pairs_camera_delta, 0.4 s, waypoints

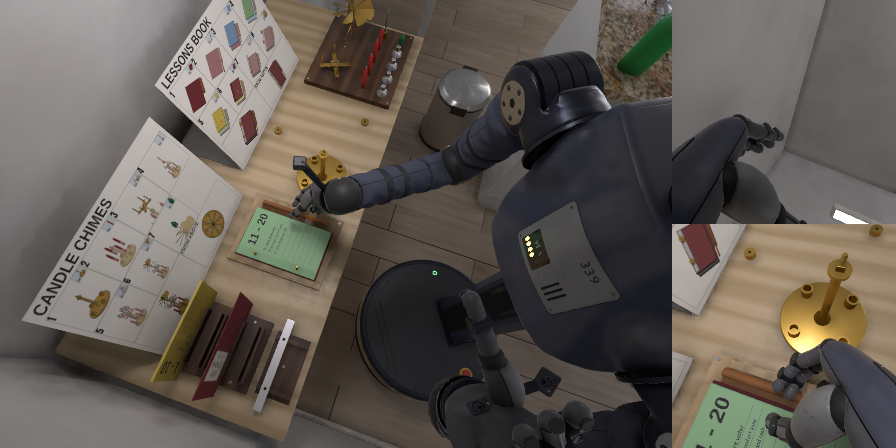R -97 -35 901, -65 47 60, 25 -60 75, 21, tips 15 29 124, 23 65 125, 6 65 125, -10 40 65, -22 39 60. L 128 94 270, -26 -87 -43, -15 -40 90, 96, tips 15 12 123, 21 -106 124, 4 -106 125, -13 -107 122, -28 -104 102. Camera 898, 6 -37 -93

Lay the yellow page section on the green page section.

R: position x=-6 y=-7 z=-64 rotation rx=+6.6 ry=-6.1 rz=-10.0 grip=+1 thumb thumb_x=+0 thumb_y=+1 thumb_z=+0 index index_x=+0 index_y=+0 index_z=+0 middle middle_x=+0 middle_y=+0 middle_z=+0 ring ring_x=+0 ring_y=+0 ring_z=+1 little little_x=+0 little_y=+0 little_z=+0 | L: position x=+0 y=+0 z=+0 rotation rx=+0.0 ry=-0.2 rz=-0.5
